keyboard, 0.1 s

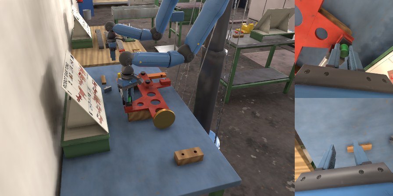R -252 614 1527, 0 100 0, 29 0 -96, 46. L -100 628 990, -1 100 0, -76 0 -65, 22. Base. Camera 765, 0 54 84, 100 0 0

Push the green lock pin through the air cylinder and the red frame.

L> f3 x22
